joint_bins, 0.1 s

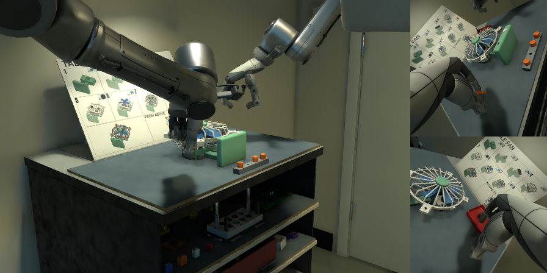R joints 80 57 -122 99 9 -13 93, 647 -195 113, 0 1 -100, 79 61 1, 22, tips 15 24 122, 17 78 123, 7 47 80, -11 44 71. L joints 54 53 -104 124 -3 -60 89, 489 122 72, 9 6 -99, -87 48 -5, 1, tips 18 -38 121, 19 -62 124, 7 -49 69, -11 -47 61. Torso joints 835. Camera -245 675 346, 75 -62 -25, -64 -77 -2

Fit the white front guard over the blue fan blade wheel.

128 128 128 128 128 128 128 55 128 128 128 128 128 128 128 128 128 128 128 128 130 106 122 128 129 93 120 0 128 128 128 128 128 128 128 128 127 128 128 128 128
